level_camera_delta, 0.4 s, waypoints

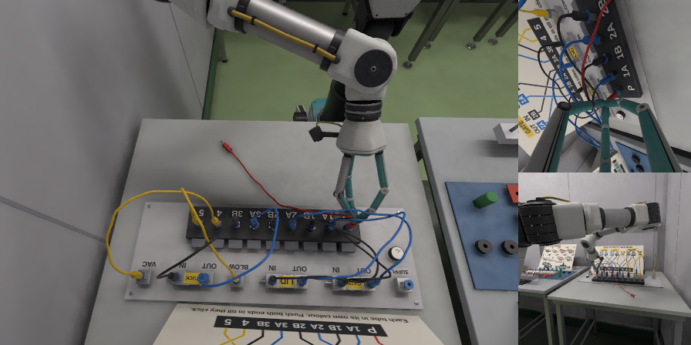R 186 553 163, 6 75 -66, 81 35 47, 0, tips 0 -4 200, 2 4 199, -5 5 201. Base. Camera 654, -1 90 43, 100 1 0

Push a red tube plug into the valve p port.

R501505501500500500506t500511496i490492495m514490493 B500500500
